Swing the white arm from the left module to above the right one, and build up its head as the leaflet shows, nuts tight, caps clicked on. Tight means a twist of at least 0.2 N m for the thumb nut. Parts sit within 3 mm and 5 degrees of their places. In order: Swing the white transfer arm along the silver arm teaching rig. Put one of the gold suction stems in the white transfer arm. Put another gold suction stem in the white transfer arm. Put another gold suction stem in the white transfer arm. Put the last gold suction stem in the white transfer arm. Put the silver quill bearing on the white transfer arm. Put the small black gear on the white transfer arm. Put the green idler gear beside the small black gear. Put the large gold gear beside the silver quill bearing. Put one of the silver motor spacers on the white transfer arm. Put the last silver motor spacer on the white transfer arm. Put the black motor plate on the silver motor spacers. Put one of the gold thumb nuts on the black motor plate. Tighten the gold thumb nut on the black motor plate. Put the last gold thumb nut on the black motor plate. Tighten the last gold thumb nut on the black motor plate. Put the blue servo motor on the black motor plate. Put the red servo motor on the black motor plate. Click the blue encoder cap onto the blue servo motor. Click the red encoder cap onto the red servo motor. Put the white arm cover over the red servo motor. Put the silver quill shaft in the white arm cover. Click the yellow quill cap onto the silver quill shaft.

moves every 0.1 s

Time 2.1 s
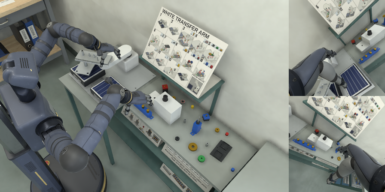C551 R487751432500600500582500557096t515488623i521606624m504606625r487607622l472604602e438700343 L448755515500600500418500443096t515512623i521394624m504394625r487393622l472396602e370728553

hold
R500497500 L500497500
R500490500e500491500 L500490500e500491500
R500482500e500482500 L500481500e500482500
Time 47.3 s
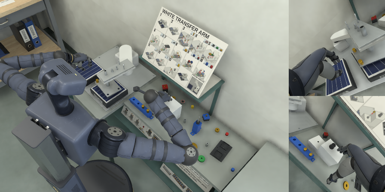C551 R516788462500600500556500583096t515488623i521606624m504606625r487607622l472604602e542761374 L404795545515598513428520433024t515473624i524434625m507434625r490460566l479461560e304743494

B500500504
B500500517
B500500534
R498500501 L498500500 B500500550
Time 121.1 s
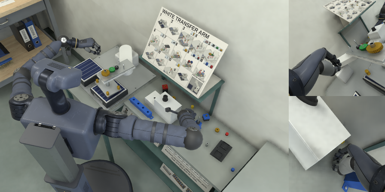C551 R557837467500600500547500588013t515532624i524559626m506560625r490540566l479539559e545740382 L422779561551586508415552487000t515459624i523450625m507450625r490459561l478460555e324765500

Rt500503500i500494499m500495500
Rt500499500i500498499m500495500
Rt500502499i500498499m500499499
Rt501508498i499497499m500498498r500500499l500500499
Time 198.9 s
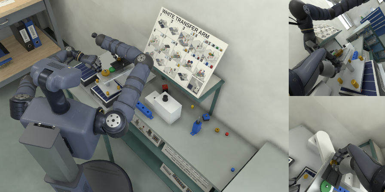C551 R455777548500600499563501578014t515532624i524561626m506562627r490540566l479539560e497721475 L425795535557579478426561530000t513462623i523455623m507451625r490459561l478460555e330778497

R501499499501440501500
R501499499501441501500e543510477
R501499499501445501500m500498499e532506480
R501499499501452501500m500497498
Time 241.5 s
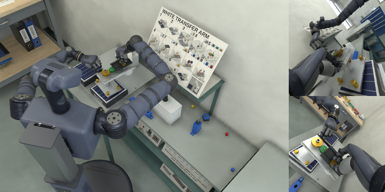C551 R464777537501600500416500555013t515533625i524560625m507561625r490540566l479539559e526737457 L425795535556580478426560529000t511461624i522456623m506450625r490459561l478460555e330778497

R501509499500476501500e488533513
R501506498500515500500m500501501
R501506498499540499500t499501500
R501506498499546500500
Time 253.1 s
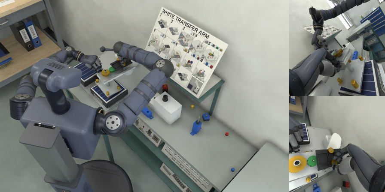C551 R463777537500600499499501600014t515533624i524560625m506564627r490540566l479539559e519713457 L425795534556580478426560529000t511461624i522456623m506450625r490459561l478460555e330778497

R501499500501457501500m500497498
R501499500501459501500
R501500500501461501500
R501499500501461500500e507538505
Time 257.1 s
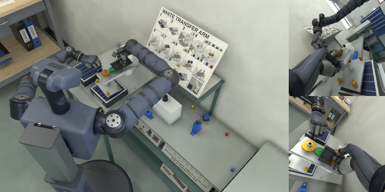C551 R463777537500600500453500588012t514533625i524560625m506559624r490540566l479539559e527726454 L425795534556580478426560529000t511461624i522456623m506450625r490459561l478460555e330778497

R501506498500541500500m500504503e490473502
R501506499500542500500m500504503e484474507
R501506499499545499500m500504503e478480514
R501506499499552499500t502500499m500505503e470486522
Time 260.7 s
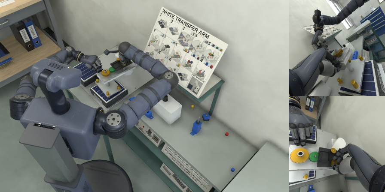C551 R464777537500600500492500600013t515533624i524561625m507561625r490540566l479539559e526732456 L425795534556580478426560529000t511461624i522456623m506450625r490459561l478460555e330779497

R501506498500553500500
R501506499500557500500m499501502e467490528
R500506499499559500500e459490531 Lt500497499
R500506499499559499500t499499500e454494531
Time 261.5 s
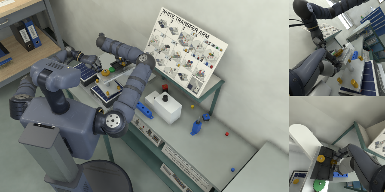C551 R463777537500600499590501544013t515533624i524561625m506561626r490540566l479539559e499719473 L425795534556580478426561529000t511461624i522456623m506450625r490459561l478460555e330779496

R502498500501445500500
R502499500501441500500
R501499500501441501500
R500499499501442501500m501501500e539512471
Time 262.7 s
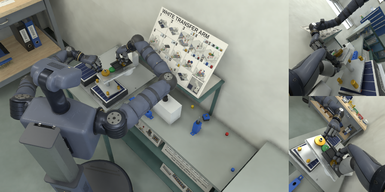C551 R464777537500600501411500547011t515533624i524561625m506558624r490540566l479539559e525737458 L425795534556580478426560529000t511461624i522456623m506450625r490459561l478460555e330778496

R500506499500498500500e499496501
R500505499499529499500m500504501e509470487
R501506498500541499500m500505502e510463483
R502506498500542500500e505469487
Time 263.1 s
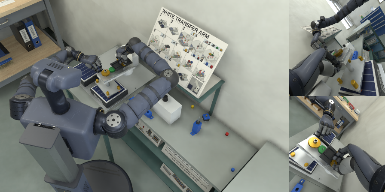C551 R463778537501600501435500576012t513533624i524561625m506559624r490540566l479539559e526728456 L425795534556580478426560529000t511461624i522456623m506450625r490459561l478460555e330779496

R502505499500541500500t502500500e499474493
R501505499500540500500m500504503e492473499
R501505499500540500500t503499500m500505503e486473504
R501505499500541500500e482478509
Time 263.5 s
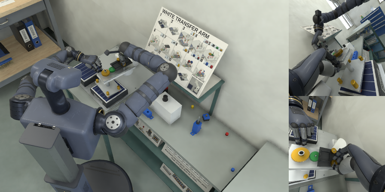C551 R463777537500600500488500599012t515533624i524561625m506560624r490540566l479539559e523717454 L425795534556580478426560529000t511461624i522456623m506450625r490459561l478460555e330779496

R501506499499546500500m500505503e476483516
R502506499499552500500e467485522
R502506498500556499500t499500500e459488526
R502506499500558499500e455494528
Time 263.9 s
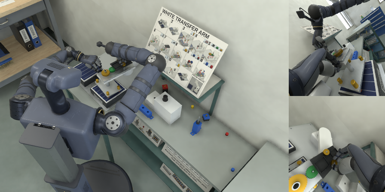C551 R463777537500600501560500580013t516533624i524561625m506561625r490540566l479539559e510710463 L425795534556580478426560529000t511461624i522456623m506450625r490459561l478460555e330779496

R502506499499559499500m500504503e452500529
R502506498499559499500e452507527
R501505498500544499500m500505504
R501505498500521499500
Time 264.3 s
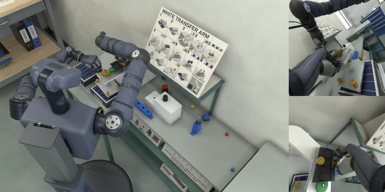C551 R463777537500600500598500522013t515533624i524561625m506561625r490540566l479539559e493711473 L425795534556580478426560529000t511461624i522456623m506450625r490459561l478460555e330779496

R502506498500506500500
hold
hold
R501505499500496500500
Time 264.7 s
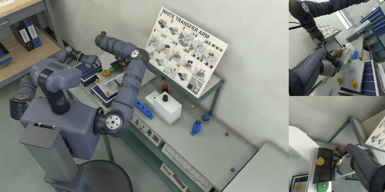C551 R463777537500600500598500521013t515533624i524561625m506560625r490540566l479539559e492711474 L425795534556580478426560529000t511461624i522456623m506450625r490459561l478460555e330779496

R502501500500476500500
R502498500500454500500m500506503e536490480
R502498500501444501500m501506503 Lt500496499
R502499500501442501500m501505502e548499471
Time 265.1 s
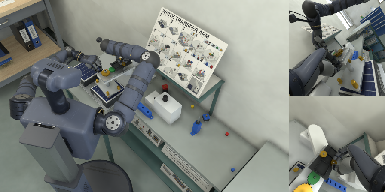C551 R463777537500600499565501576015t515533624i524561625m506565628r490540566l479539559e504709467 L425795534556580478426560529000t511461624i522456623m506450625r490459561l478460555e330779496

R501499499501442500500m500499499
R501498499501443500500m500496497
R501499499501448501500m500496497e534515477
R502500499501454501500
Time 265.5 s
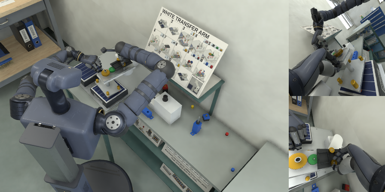C551 R463777537501600499492501600014t515533624i524561625m507562625r490540566l479539559e520714456 L425795534556580478426560529000t511461624i522456623m506450625r490459561l478460555e330779496

R501499500501458501500
R501499500501459501500
R501499500501460501500
R500500500501460500500e504542508
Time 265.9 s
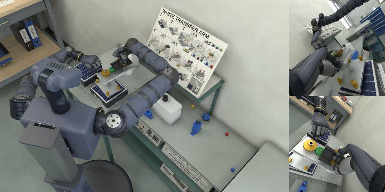C551 R463776537500600499437501578013t515533624i524561625m507561625r490540566l479539559e526723454 L425795534556580478426560529000t511461624i522456623m506450625r490459561l478460555e330779496

R500504500501456500500e497554514
R502509499500454500500e485555521 Le500500500
R501507499500479501500e491536510
R501505499500517500500m500499500
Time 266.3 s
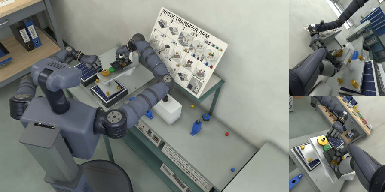C551 R463778537500600500412500547013t516533624i524561625m507562625r490540566l479539559e523743460 L425795534556580478426560529000t511461624i522456623m506450625r490459561l478460555e330778496

R501505499500540499500t498500500
R501505499500545499500 Lt500497499
R501505499500544500500e506484493
R501505499501545500500t501499501m499498500e501479497
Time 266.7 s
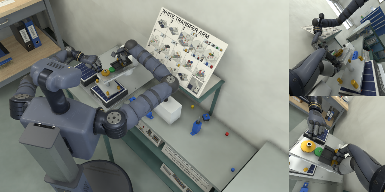C551 R463778537500600499457500590013t514533624i524561625m507562625r490540566l479539559e527738455 L425795534556580478426560529000t511461624i522456623m506450625r490459561l478460555e330778496

R501505499501546499500m499497500
R501505499500548499500
R501505499500552500500i499500500
R501505499500557500500
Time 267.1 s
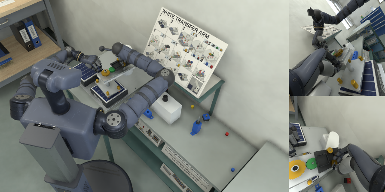C551 R464778537499600500529500596013t515534624i523561625m506562626r490540566l479539559e522732460 L425795534556580478426560529000t511461624i522456623m506450625r490459561l478460555e330779497

R501505499500559499500m500496499e460490531
R500505499500559499500e455492531
R500505498500559499500t500498501i501500500e452486527
R499504498500551498500m500496499e452469518
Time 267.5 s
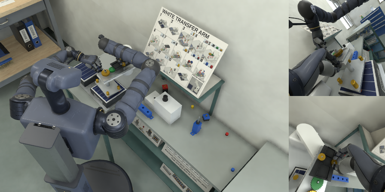C551 R464778537499600500591501541013t515534624i524561626m506563626r490540566l479539559e505728473 L425795534556580478426560529000t511461624i522456623m506450625r490459561l478460555e330778496

R500499499501511498500e480461500
R501496500501468499500t500496501m500494498
R501496499500446500500
R500497499500441500500t500499500
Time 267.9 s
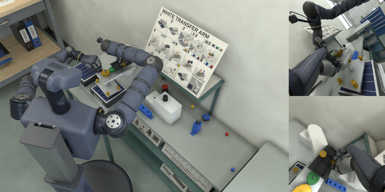C551 R464777537500600499565501576015t515531625i524561626m506561626r490540566l479539559e508718468 L425795534556580478426560529000t510461624i522457622m506450625r490459561l478460555e330779497

R499498500501441500500t500501500m500495498
R500499500501442500500t500502499m500500499e539511471
R502499499500448501500m500503501
R502499499500454501500m500504501
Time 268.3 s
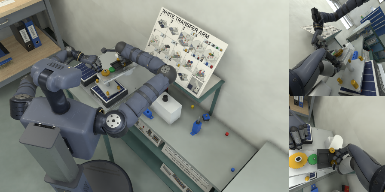C551 R463777537501600499490501599012t515533624i524561626m506559625r490540566l479539559e523723457 L425795534556580478426560529000t510461624i522456623m506450625r490459561l478460555e330778496

R501500499501456501500
R501500500501457501500
R502500500500458500500
R501502500500457500500e495529511
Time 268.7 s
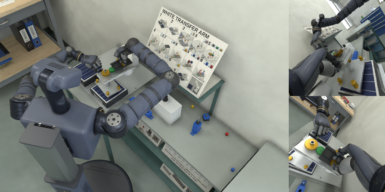C551 R464776537501600500433501574013t515533624i524561625m506561625r490540566l479539559e527730455 L425795534556580478426560529000t510461624i522456623m506450625r490459561l478460555e330778496

R500506500500454500500
R500509499500460501500
R500506499500493500500
R501505499500527499500e511489488
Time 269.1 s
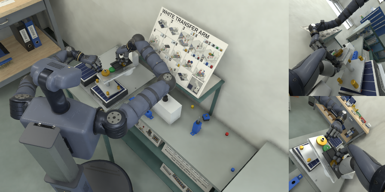C551 R463778537500600500414500551012t514533624i524561625m506559624r490540566l479539559e524739459 L425795534556580478426560529000t510461624i522456623m506450625r490459561l478460555e330778496

R502505498500542499500m500503502e513480485
R502505498500543500500e508480489
R501505499500543500500e503480493
R501506499500543500500t501499501m500503503e496479500
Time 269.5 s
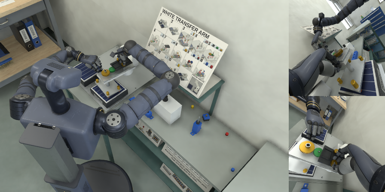C551 R463778537500600501461499592012t514533624i524561625m506560624r490540566l479539559e527730455 L425795534556580478426560529000t510461624i522456623m506450625r490459561l478460555e330778496

R501506499499543500500e490480506
R501506498499543500500m501503503e484482512
R501506498499549499500
R502506498499555499500
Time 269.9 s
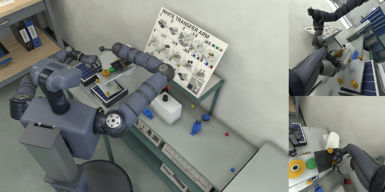C551 R463777537500600500527500596014t515532625i524561625m507561625r490540566l479539559e521722459 L425795534556580478426560529000t510461624i522456623m506450625r490459561l478460555e330778496

R501507499500558499500m500502502
R501507499500559500500t500500499e455495530
R501506499500560500500e452499529
R501506498499557499500e452497524
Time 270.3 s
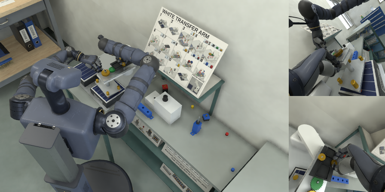C551 R464778537499600501591500542013t515533624i524561625m507561625r490540566l479539559e504720471 L425795534556580478426560529000t510461624i522456623m506450625r490459561l478460555e330778497

R500506498499537499500e467496514
R500506499500515499500e485499506
Re496501502
hold
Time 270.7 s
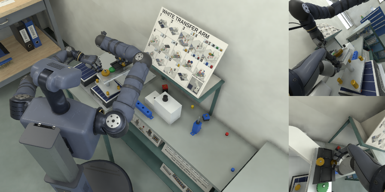C551 R464778537500600500598500520013t515532624i524561625m507560625r490540566l479539559e495719475 L425795534556580478426560529000t510461624i522457622m506450625r490459561l478460555e330778496

Rm499503503
R500505499500497500500
R501501499500478501500
R501498499500456501500
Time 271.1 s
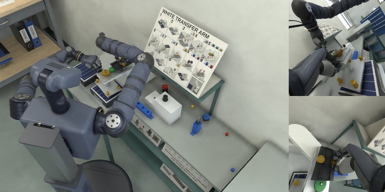C551 R463777537500600499591501541013t515532624i524561625m505560626r490540566l479539559e498718474 L425795534556580478426561529000t510461624i522456623m506450625r490459561l478460555e330778496

R502498500501445501500m501504502e544494474
R502498500501442500500
R501499500501441500500
R501500499501441500500m500500499e541512471
